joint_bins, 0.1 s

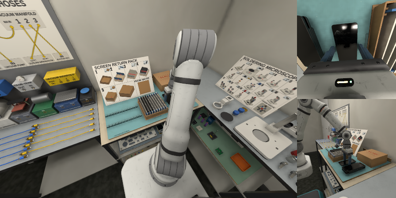R joints 34 23 115 0 42 -34, 444 -260 31, 0 0 -100, 0 100 0, 78. Torso joints 380. Base. Head -23 46. Camera -2 119 612, 64 -27 -72, -39 -92 0

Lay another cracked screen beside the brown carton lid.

128 128 128 128 128 128 167 128 128 128 128 128 128
